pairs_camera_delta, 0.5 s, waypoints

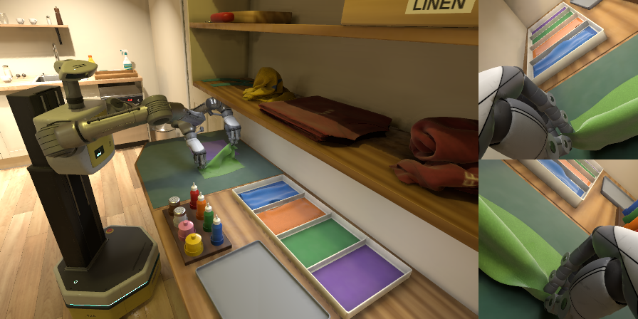R -203 32 1389, 1 91 42, 56 34 -75, 0, tips 18 45 134, 25 60 136, 7 58 135, -11 47 60. L -37 -94 1460, 5 93 36, -55 -28 79, 0, tips 18 -45 133, 26 -59 135, 7 -57 134, -11 -46 60. Base. Camera 699, 2 -89 -46

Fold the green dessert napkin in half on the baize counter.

R: position x=+0 y=+0 z=+0 thumb thumb_x=+1 thumb_y=+15 thumb_z=-5 index index_x=-2 index_y=-9 index_z=-3 middle middle_x=-1 middle_y=-7 middle_z=-3 ring ring_x=+0 ring_y=-1 ring_z=+0 | L: position x=+21 y=+28 z=-24 rotation rx=+2.1 ry=+0.2 rz=+1.6 thumb thumb_x=+1 thumb_y=-13 thumb_z=-5 index index_x=-2 index_y=+7 index_z=-3 middle middle_x=-1 middle_y=+4 middle_z=-3 ring ring_x=+0 ring_y=+1 ring_z=+1 | base forward=+0 left=+0 turn_left=+0.0
